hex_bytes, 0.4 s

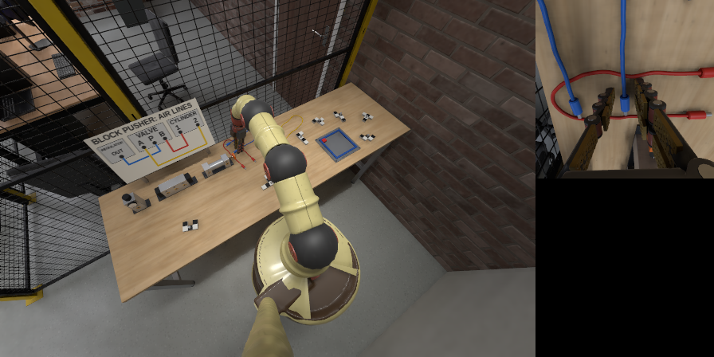R -188 1011 758, -13 99 -11, 66 0 -76, 30. Base. Camera 1035, 0 88 47, 100 0 0

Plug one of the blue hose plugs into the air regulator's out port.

801806812800800800F3B800800800
